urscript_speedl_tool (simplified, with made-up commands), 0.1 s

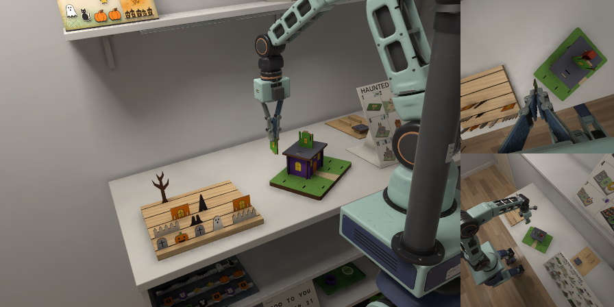R 95 450 1030, -1 100 0, 94 1 34, 3. Base. Camera 650, -4 44 90, 100 10 0

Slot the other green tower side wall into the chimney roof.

speedl(in_tool([0.004, 0.204, 0.007, 0.03, -0.01, -0.68]), a=5)
rq_move(255)
set_base([0.000, 0.000, 0.00])
